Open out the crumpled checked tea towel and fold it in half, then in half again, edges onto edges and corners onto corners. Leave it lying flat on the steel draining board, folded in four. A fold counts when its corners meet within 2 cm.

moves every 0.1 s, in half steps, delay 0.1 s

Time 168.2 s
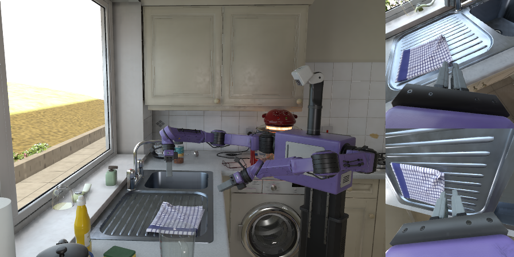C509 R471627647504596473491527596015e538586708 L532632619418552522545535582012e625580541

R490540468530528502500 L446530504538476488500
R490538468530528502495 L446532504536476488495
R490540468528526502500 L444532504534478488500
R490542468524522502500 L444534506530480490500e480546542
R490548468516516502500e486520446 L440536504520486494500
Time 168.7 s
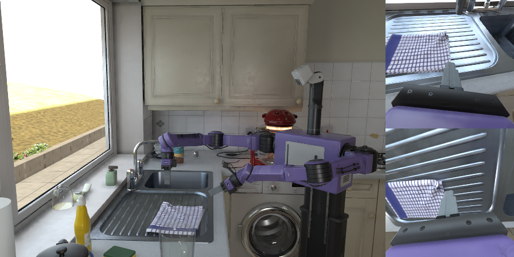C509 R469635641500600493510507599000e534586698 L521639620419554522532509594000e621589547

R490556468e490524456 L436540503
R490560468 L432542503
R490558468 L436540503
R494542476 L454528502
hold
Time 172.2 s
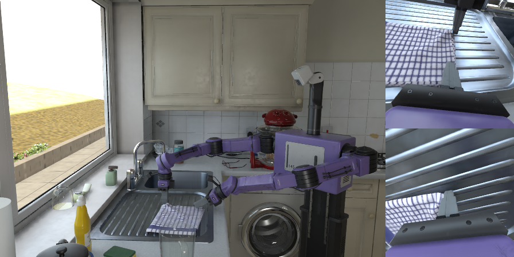C509 R467657633499600500517500599000e532594686 L505654621419554522526500596000e616599563

R500506500
R500510500
R500512500
R500512500
hold
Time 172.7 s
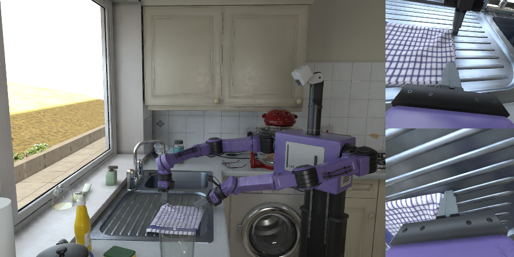C509 R467659633499600500517500599000e532594686 L505654621419554522526500596000e616599563

R502506500
L500500500
hold
hold
R500506500
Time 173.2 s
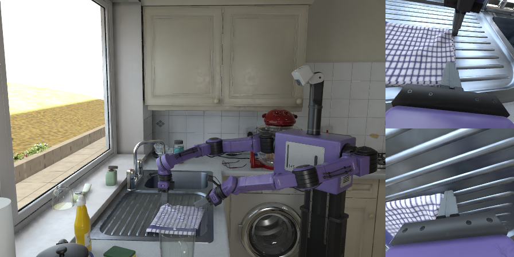C509 R467659633499600500517500599000e532594686 L505654621419554522526500596000e616599563

R500508500 L500502500
R500510500 L500504500
R500512500 L500506500
L500508498
L502508498
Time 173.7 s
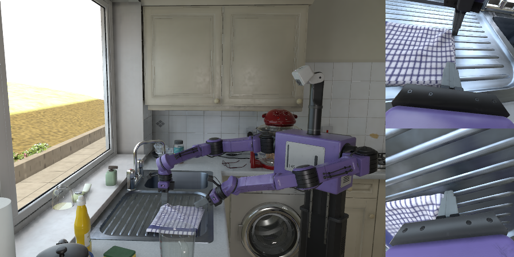C509 R467659633499600500517501599000e532594686 L505654621419554522526500596000e616599563

L506508496
L510508496
L512508496
L512508496
L512508496
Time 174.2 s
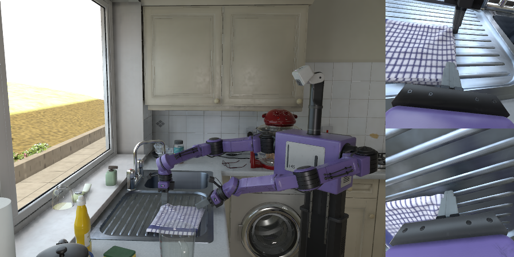C509 R467659633499600499517501599000e532594686 L507655620419554522526500596000e616600562

L510508496
L508508498
R500514500
L502508498
hold
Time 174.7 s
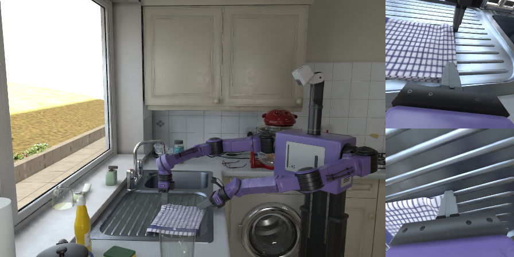C509 R467659633499600499517501599000e532594686 L509655620418554522526500596000e617601560

hold
R498504506 L500496498
R498494512502500500514 L504480498500500496514
R500480526502500500508 L516462496500500498508
R504460540500500500509 L530446496500500498518e510466460
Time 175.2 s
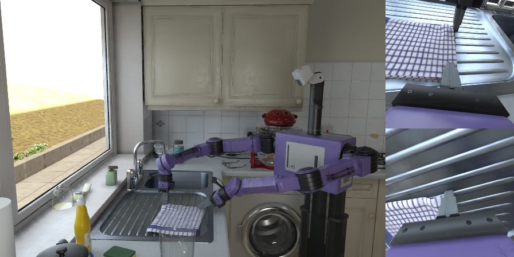C509 R467659633499600500516500599010e532594686 L509655619419554522526500596000e617600559

R508436552500500500500 L550432494e520464444
R514418556498500500523 L568426489500500500529e527462434
R516406556492500498500e519470566 L582426479e537462422
R518398550484500496531e523478568 L592430471500498502527e549466414
R520394548476500494500e527480570 L600432465502496504500e553472416
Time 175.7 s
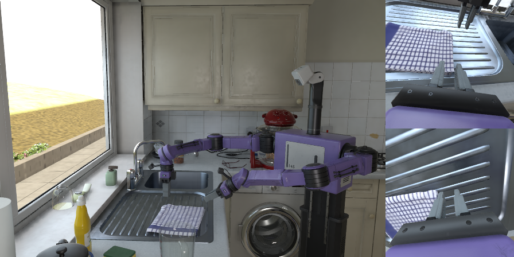C509 R469647643499600499516502599029e534589697 L519642618419554522526500597029e621593548

R522390544472500494511 L604432463502496504510e561468416
R524388544470498494500 L608432461502496506500e563470423
R524394540470498494500 L604438463e563472429
R518422528478498496500 L574454471
R510458516486500496500 L542474484500498502500
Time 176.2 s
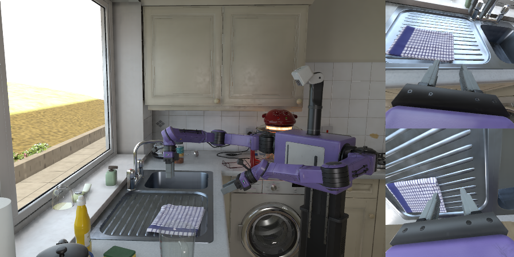C509 R473626652502598481516519597050e540585710 L539629610417552521524500597050e633587531

hold
hold
hold
hold
R502498500 L502500500
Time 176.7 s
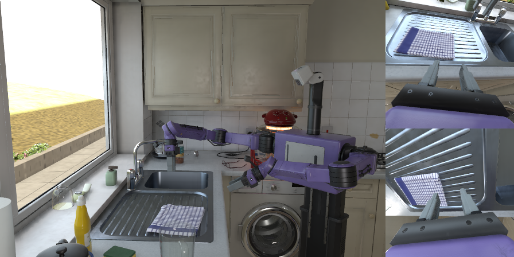C509 R474621654504597475517524596050e541584713 L544626608416551520523500597050e636586528

hold
hold
hold
hold
hold
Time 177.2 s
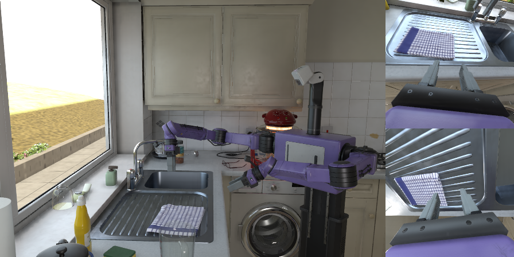C509 R474620654504597475517524596050e541584712 L544626608416551520523500597050e636586528

hold
hold
hold
hold
hold
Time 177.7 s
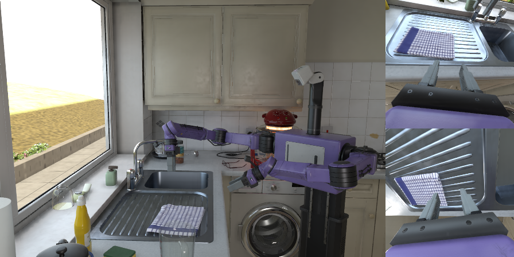C509 R474620654504597475517524596050e541584712 L544626608416551520523500597050e636586528

hold
hold
hold
hold
hold
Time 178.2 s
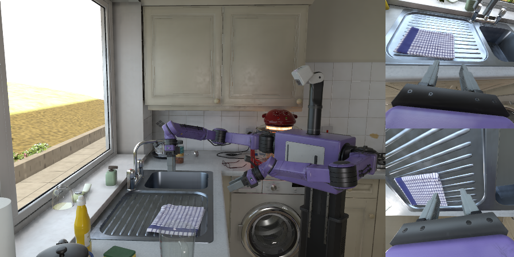C509 R474620654504597475517524596050e541584712 L544626608416551520523500597050e636586528

done
